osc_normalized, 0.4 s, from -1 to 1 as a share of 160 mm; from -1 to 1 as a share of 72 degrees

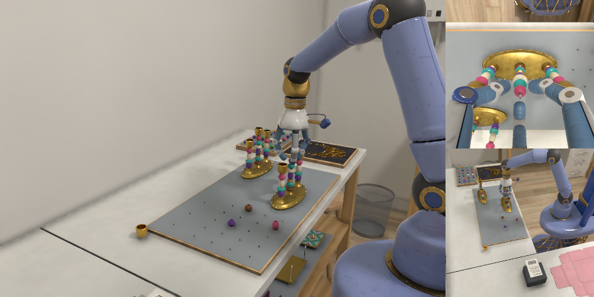R 443 -223 960, 0 0 -100, 51 86 0, 29, tips 0 -23 146, 19 11 147, -20 11 147. Base. Camera 92 715 1330, 50 -80 -33, -85 -53 0

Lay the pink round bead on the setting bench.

[-0.002, 0.004, -0.035, 0.000, 0.000, 0.000, 0.58, 0.000, 0.000, 0.000, 0.000, 0.000, 0.000, 0.000, 0.000, 0.000, 0.000, 0.000, 0.000]
